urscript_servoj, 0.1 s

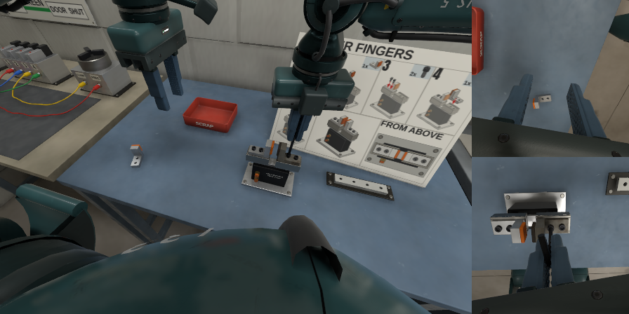R joints 114 16 -99 99 -68 86 68, 400 -9 1024, 0 -1 -100, 20 -98 1, 5. L joints 117 57 -90 116 -66 104 -28, 366 231 1085, 0 0 -100, -100 0 0, 42. Torso joints 355. Base. Head 17 50. Camera 103 22 1279, 62 19 -76, 29 -96 0
servoj([1.9890, 0.2869, -1.7237, 1.7271, -1.1830, 1.4944, 1.1875]) # right
rq_move(244) # right
servoj([2.0417, 0.9942, -1.5672, 2.0281, -1.1540, 1.8110, -0.4884]) # left
rq_move(159) # left
set_torso([0.355])
set_base([0.000, 0.000, 0.0000])
set_head([0.2965, 0.8704])

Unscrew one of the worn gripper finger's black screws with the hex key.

servoj([1.9328, 0.2941, -1.6647, 1.7312, -1.2295, 1.5311, 0.7117]) # right
rq_move(255) # right
servoj([2.0412, 0.9945, -1.5675, 2.0271, -1.1543, 1.8111, -0.4899]) # left
